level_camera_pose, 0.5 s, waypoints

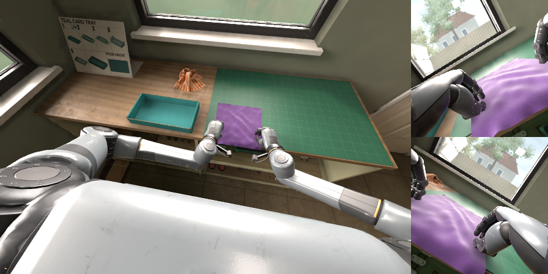R 264 598 349, -8 87 49, 15 -47 87, 4, tips 18 40 122, 25 60 125, 6 59 125, -14 61 121. L 76 598 382, 24 87 43, -14 47 -87, 4, tips 18 -39 122, 25 -59 124, 6 -60 124, -14 -60 121. Base. Head 10 60. Camera 1418, 0 87 50, 100 0 0
R566649337492587549515453587004t500500500i500500500m500500500r500500500 L519649346524587543486547413004t500500500i500500500m500500500r500500500 B500500500 E500500

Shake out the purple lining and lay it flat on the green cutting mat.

R566651336492587548515454587023t497480504 L519651345523587543485547413023t497519504m500501500 B500500499 E499500
